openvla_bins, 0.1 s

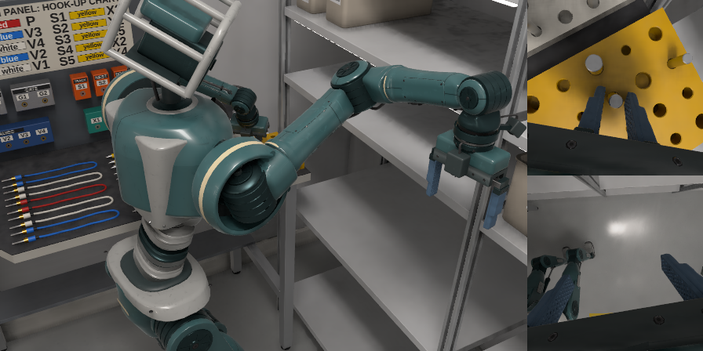R 341 49 976, 1 84 54, 59 43 -68, 110. L -30 -101 1784, 13 54 83, 96 14 -24, 26. Base. Camera 936, -1 -84 -54

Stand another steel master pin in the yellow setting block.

128 128 128 128 128 128 255 128 122 125 128 128 128 60 128 128 128
